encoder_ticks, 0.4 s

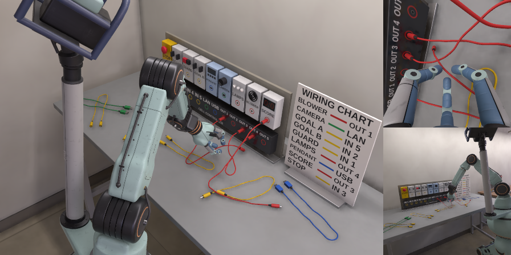R joints -40 30 110 94 -35 124, 492 273 63, 63 -12 -77, -75 14 -64, 22, tips 0 -20 147, 16 9 147, -16 9 147. Torso joints 230. Base. Camera -272 -687 1044, 45 67 -59, 83 -56 -1
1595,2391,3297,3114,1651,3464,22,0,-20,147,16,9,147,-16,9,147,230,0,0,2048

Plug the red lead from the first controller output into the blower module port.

1595,2390,3297,3114,1651,3464,7,0,-12,147,8,5,147,-10,6,147,230,0,0,2048
